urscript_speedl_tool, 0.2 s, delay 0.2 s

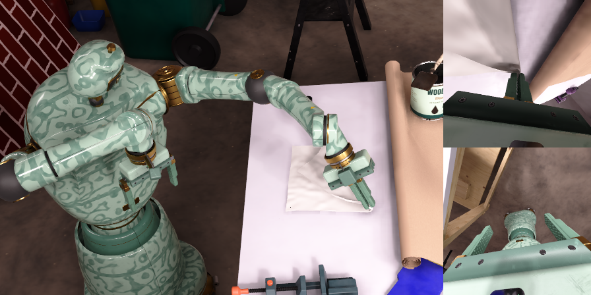R -315 1132 1146, 0 100 0, -78 0 -62, 110. L 193 1205 1120, 43 82 -37, 88 -48 -6, 4. Camera 2188, -9 66 75, 99 13 0

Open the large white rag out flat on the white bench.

speedl(in_tool([0.000, -0.001, 0.000, 0.00, 0.00, 0.00]), a=5) # right
rq_move(0) # right
speedl(in_tool([0.011, 0.013, 0.032, 0.00, 0.00, 0.00]), a=5) # left
rq_move(255) # left
